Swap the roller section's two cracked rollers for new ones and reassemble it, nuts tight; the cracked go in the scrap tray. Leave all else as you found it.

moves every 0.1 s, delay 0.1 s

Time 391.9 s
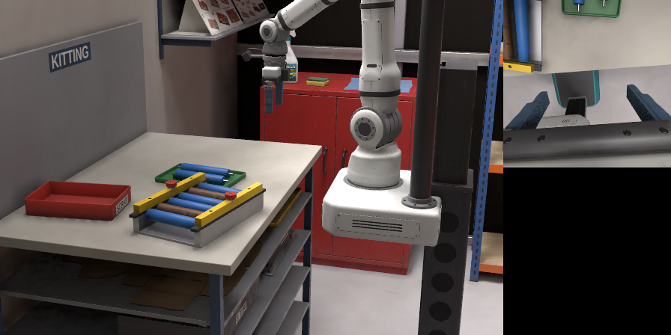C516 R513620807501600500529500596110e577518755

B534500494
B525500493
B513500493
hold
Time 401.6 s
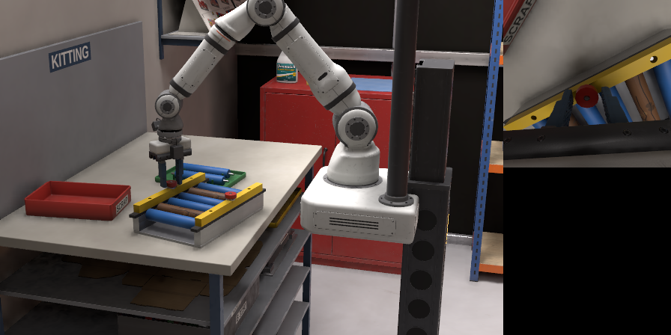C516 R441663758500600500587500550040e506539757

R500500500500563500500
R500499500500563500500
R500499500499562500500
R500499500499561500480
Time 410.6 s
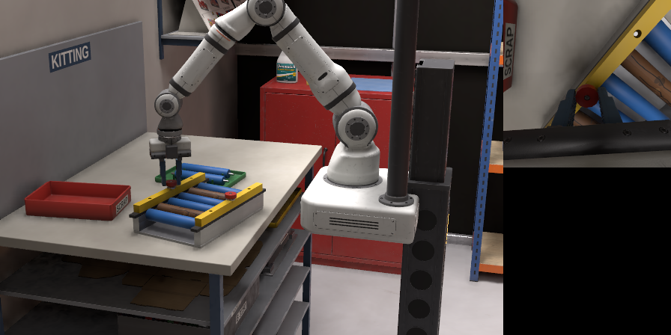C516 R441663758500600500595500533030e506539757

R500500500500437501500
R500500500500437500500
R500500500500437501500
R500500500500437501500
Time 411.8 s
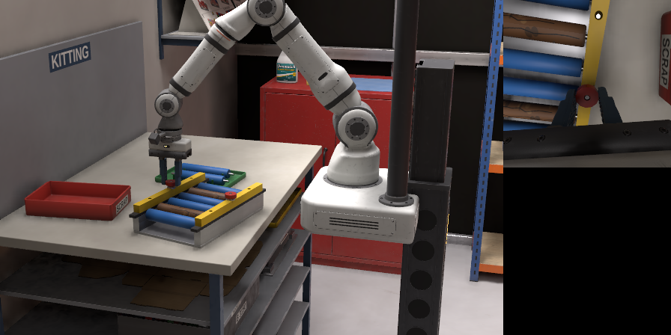C516 R441663758500600500402500519030e507539757

R500500500500437501500
R500500500500437501500
R500500500500437501500
R500500500500441501500
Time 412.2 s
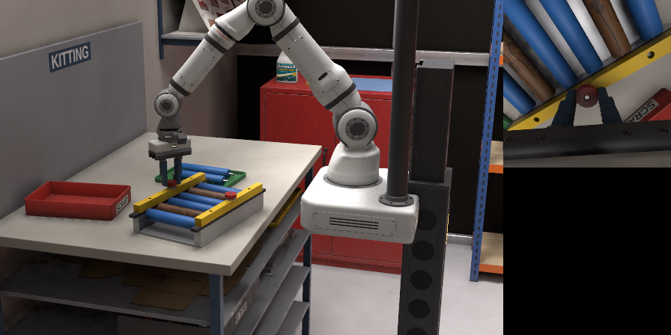C516 R441663758501600500422500437030e506539757

R500500500500461501500
R500500500500483501500
hold
hold
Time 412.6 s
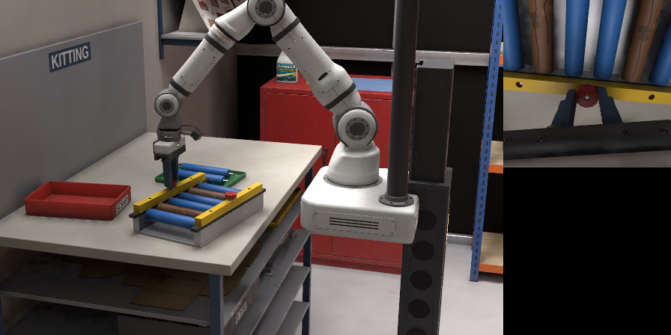C516 R441663758500600500468500405030e507539757

R500500500500500500510
hold
hold
hold
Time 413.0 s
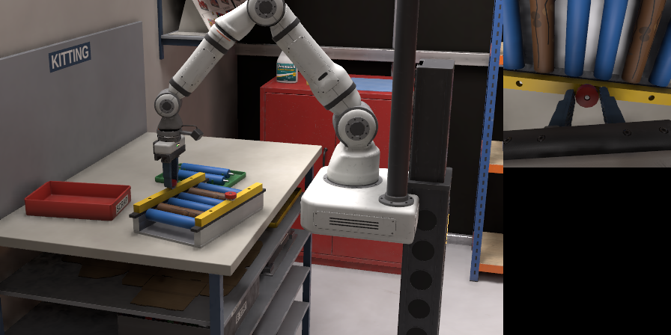C516 R441663758501600500469501405039e507539757

R500500500500504501500
R500500500499525500500
R500499500499547500500
R500499500500560500500
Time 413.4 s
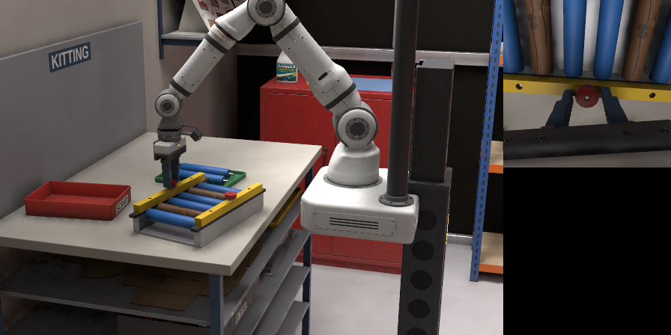C516 R441663758500600500457500410040e507538757

R500500500500562500500
R500500500500563500500
R500500501499563500500
R500500500499563499500
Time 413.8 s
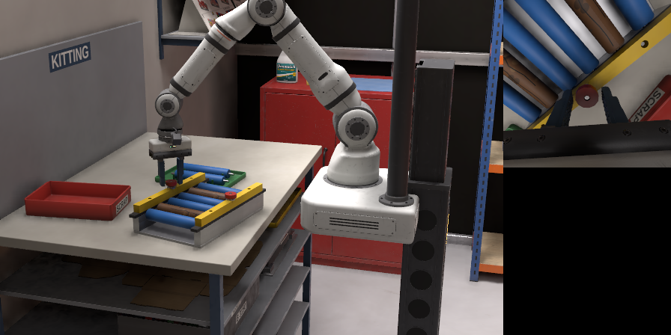C516 R441663758500600500404500472040e507538757

R500500500499563499500
R500500500500563499500
R501499500500563500500
R501499500500563500500
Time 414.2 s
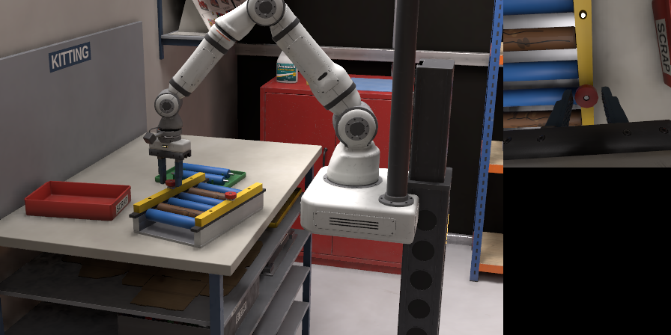C516 R441663758500600500411500546040e507539757

R500500500500563500500
R499500500499563499500
R500500500499563500500
R501500500499563500500
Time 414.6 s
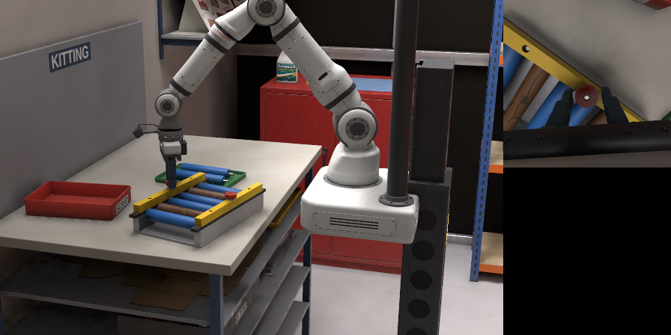C516 R441663758500600500489500599040e507538757

R501500500500563500500
R500500500500563499500
R499500500499563500500
R500500500499563500500
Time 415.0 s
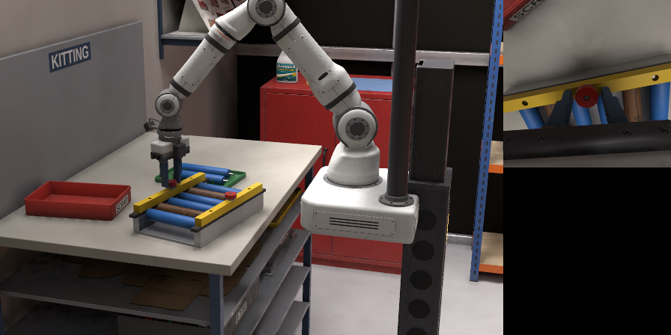C516 R441663758500600500569500572040e507538757

R501499500499563500500
R500499500500563499500
R500500500500563500500
R500500500500563500500
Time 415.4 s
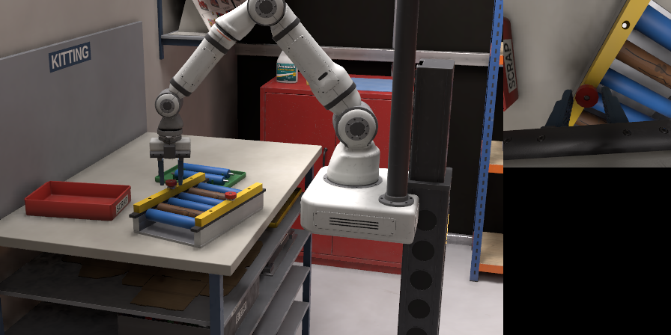C516 R441663758500600500600500493040e507538757

R501500500499559500480
R500499500499539500500
R500500500500516500500
hold
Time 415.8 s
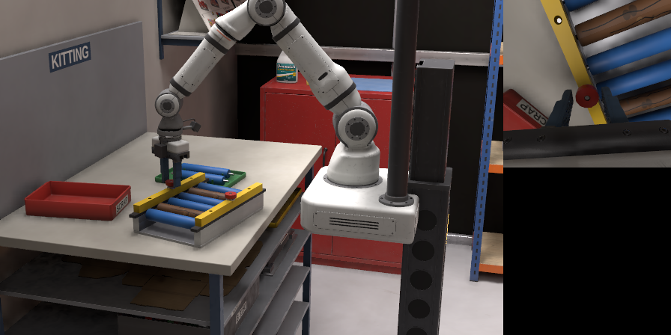C516 R441663758500600500568500427040e507538757

hold
hold
hold
hold
R500500500500476500500
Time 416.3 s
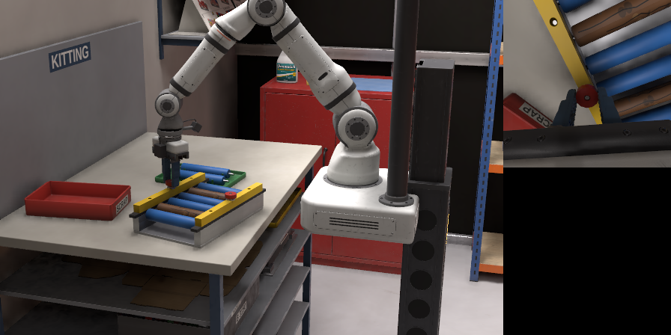C516 R441663758500600500566500425029e507538757

R500500500500452500500
R500500500500438500500
R500500500501437501500
R500500500501437501500
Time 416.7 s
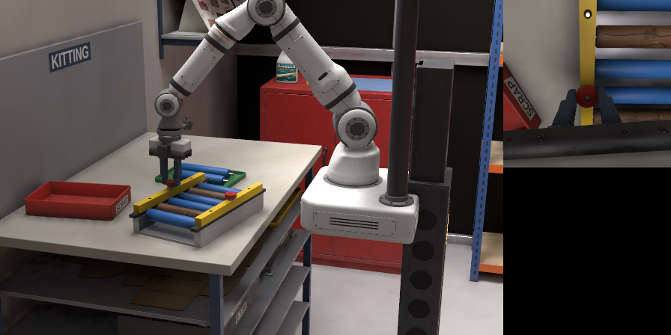C516 R441663758500600500595500468029e507538757

R500500500501437501500
R500500500500437500500
R500500500500437500500
R500500500500437501500
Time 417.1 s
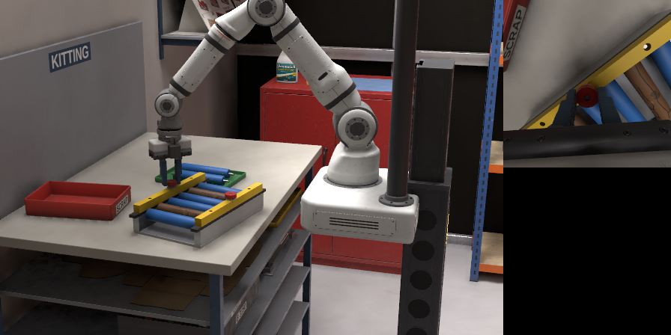C516 R441663758500600500585500552029e507538757

R500500500500437501500
R500500500501437501500
R500500500501437501500
R500499500500437501500
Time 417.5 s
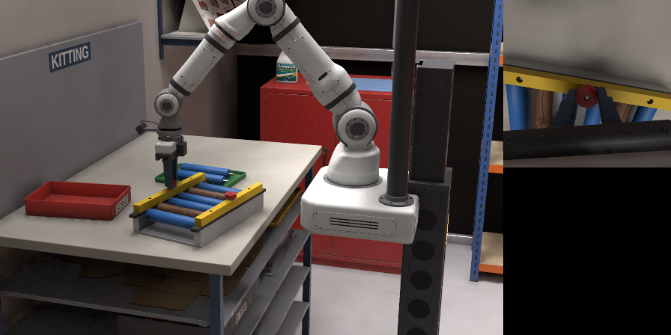C516 R441663758500600500515500599029e507538757

R500499500501437501500
R500499500501437501500
R500499500501437501500
R500499500501436501500
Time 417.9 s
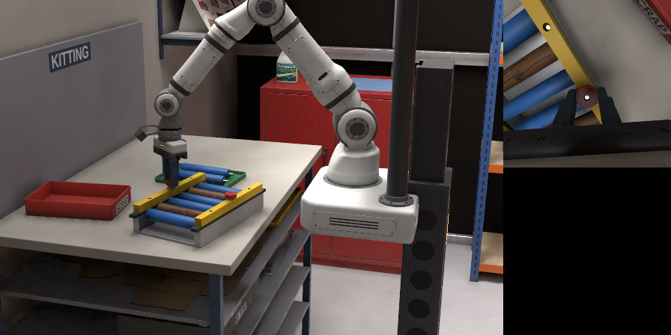C516 R441663758500600500434501575029e507538757

R500499501501436501500
R500499501500437501500
R500499501500437501500
R500499501500437502500
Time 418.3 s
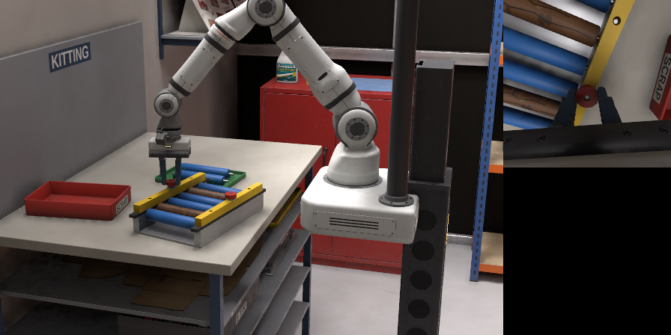C516 R441663758501600500400501497029e507539757

R500499501500437502500
R500499500500437501500
R500499500500441501500
R500500500500461501500
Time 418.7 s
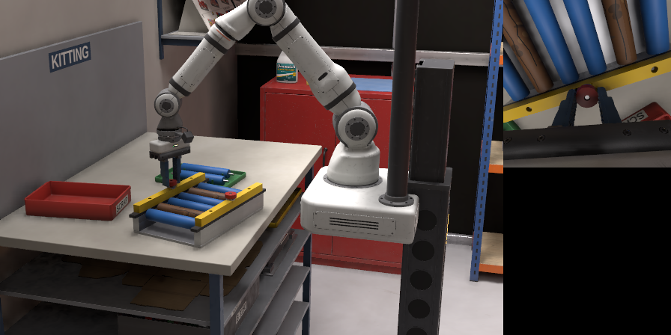C516 R441662758501600500438501422029e507538757

hold
hold
hold
R500500500500500501511
hold
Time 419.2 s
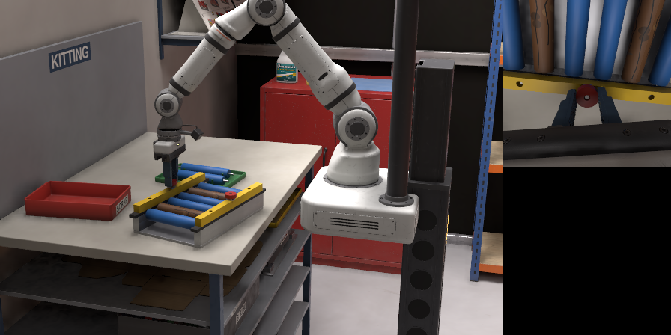C516 R441662758501600500468500405029e507538757

hold
hold
hold
R500499500
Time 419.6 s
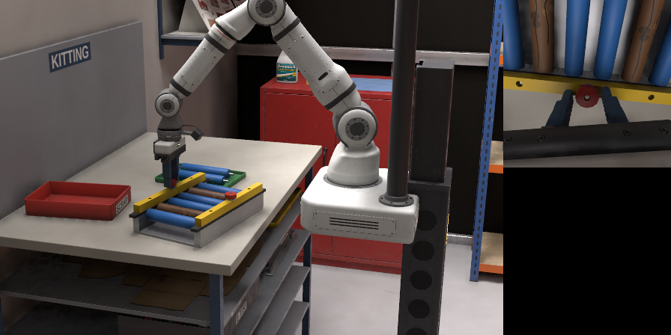C516 R441663758500600500468500405040e507538757

R500499500500513500500
R500500500499536500500
R500500500499555500500
R500500500499562499500
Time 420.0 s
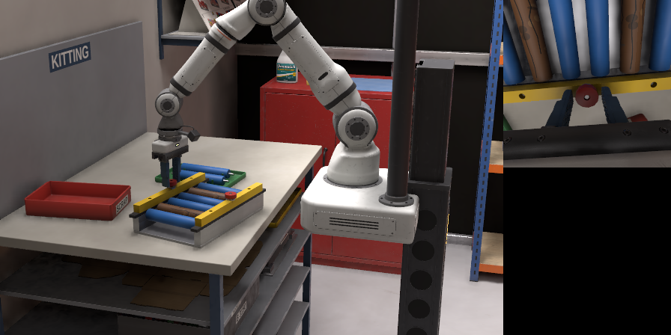C516 R441662758500600500441500420040e507538757

R500499500500563499500
R500500500500563499500
R500500500500563500500
R500500500500563500500
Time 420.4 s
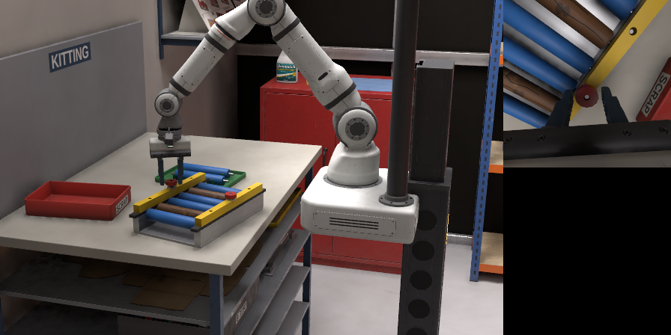C516 R441662758500600500400500494040e507538757

R500500500500563500500
R500500500499563500500
R501500500499563500500
R501499500499563499500
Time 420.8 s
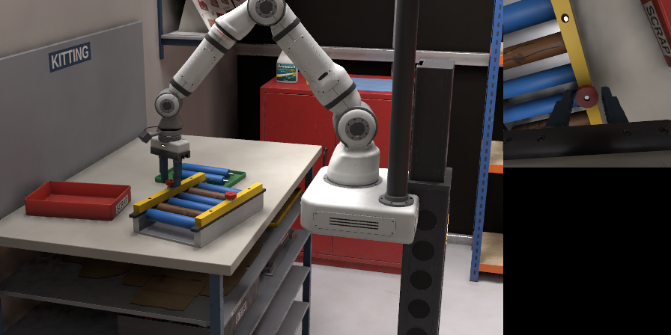C516 R441663758500600500423500564040e507538757

R500499500500563499500
R499500500500563500500
R500500500500563500500
R501500500499563500500
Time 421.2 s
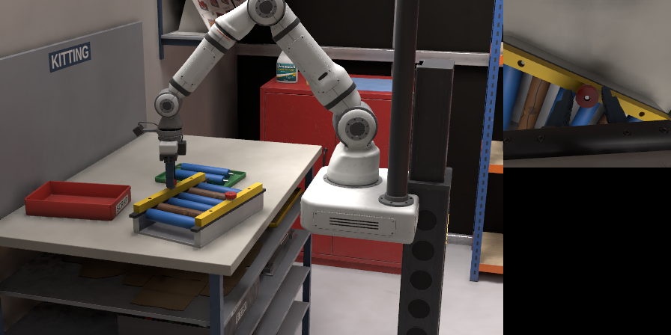C516 R441663758500600500511500599040e507538757

R500500500499563500500
R500500500499563500500
R500499500499563500500
R500499500500563500500
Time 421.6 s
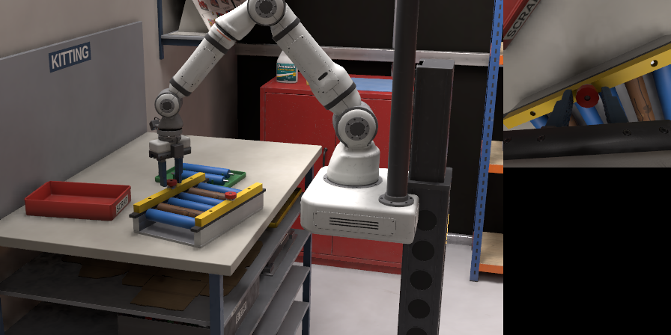C516 R441663758500600500583500555040e507538757

R500500500500563499500
R500500500499562499500
R500500500499563500500
R501499501500563500500
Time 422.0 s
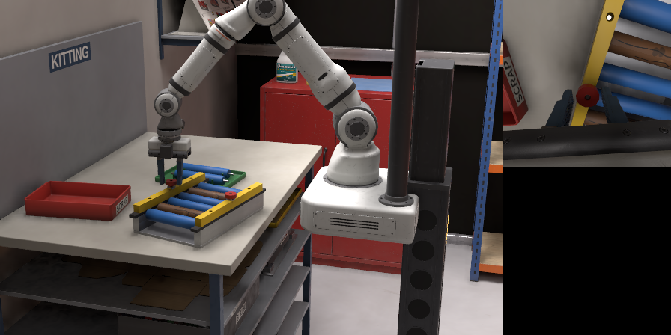C516 R441662758500600500596500472040e507538757

R501500500500550500480
R500500500500527500500
hold
hold
